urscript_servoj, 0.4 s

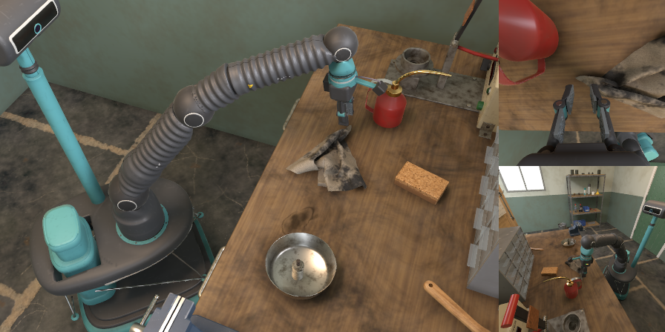R joints 19 31 41 0 99 -152, 660 -211 875, 15 -5 -99, -73 -68 -7, 28. Torso joints 148. Camera 135 -962 1804, 19 59 -78, 93 -37 -5
servoj([0.3372, 0.5385, 0.7083, -0.0022, 1.7357, -2.6554])
rq_move(181)
set_torso([0.148])

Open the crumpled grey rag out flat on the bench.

servoj([0.3900, 0.4445, 0.7072, -0.0029, 1.7086, -2.7099])
